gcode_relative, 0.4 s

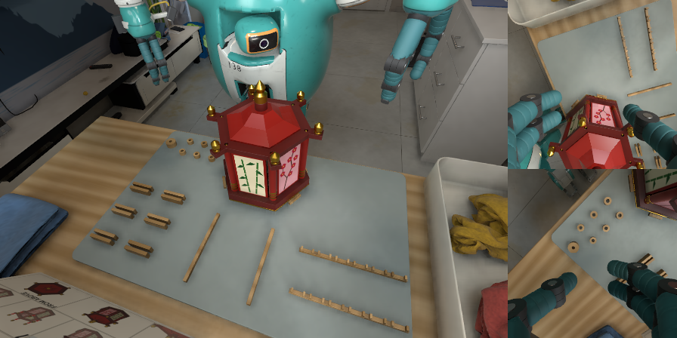R 327 -168 1048, 3 2 -100, 65 76 3, 30, tips 0 -24 145, 12 23 146, -12 23 147. L 415 334 1143, 0 0 -100, 94 -34 0, 61, tips 0 40 145, 12 -38 147, -12 -39 147. Base. Camera 796 265 1340, -62 -27 -74, -33 94 -7

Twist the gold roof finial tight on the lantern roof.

M2
